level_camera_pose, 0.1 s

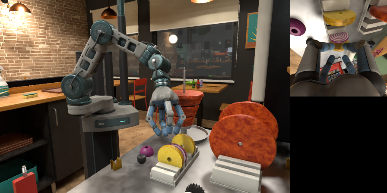R 72 247 647, 5 87 -50, 13 -50 -86, 41, tips 0 -30 157, 29 0 158, 0 30 158, -30 0 157. Base. Camera 382, 0 19 98, 100 3 0
R518562412505587450513450414041t500500500i500500500m500500500r500500500 B500500500

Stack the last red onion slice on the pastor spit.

R519564411505587450513450414036t500503500i497500500m500496500r504500500
